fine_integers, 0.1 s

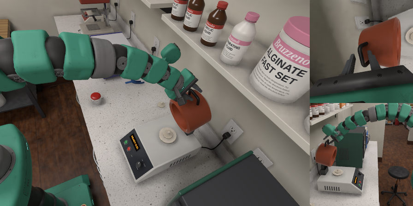R 805 -121 1324, 78 -14 -61, -62 0 -78, 37. Camera 402 -437 1782, 38 54 -75, 88 -45 12
80499,-12098,132402,-16610,17733,-9516,3700

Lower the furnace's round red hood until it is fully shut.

80521,-12082,132423,-16610,17728,-9529,592
